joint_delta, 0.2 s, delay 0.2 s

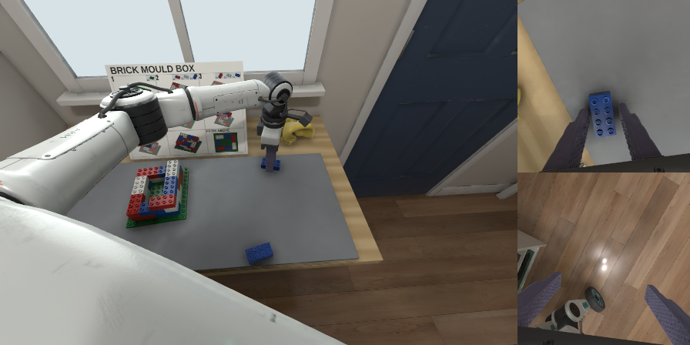R joints 88 108 -91 120 -91 87 -123, 271 -500 121, 0 0 -100, -71 -71 0, 128. L joints 75 22 -83 64 -103 85 -38, 572 159 28, 0 0 -100, -98 -19 0, 45. Torso joints 346. Base. Head 22 51. Camera 141 29 530, 58 24 -78, 38 -93 0

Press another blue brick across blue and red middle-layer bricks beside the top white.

L499499500498500499500455 B500500500 E499500
